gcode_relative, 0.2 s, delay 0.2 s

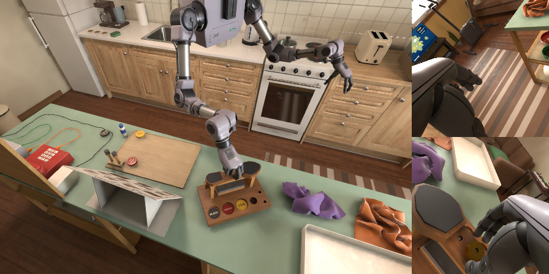R 555 -405 174, -1 -1 -100, 99 -12 -1, 36, tips 15 21 124, 23 73 126, 5 73 125, -11 41 63, -27 38 58. L 592 425 256, 0 0 -100, -100 0 0, 96, tips 15 12 123, 26 -105 124, 5 -106 125, -16 -106 122, -40 -102 103. Base. Camera 848 -807 892, -52 45 -72, 66 75 -1

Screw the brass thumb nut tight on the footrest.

T1 G91 G1 X-0.6 Y-0.4 Z-1.9 A0.0 B0.3 C23.7 S37.1
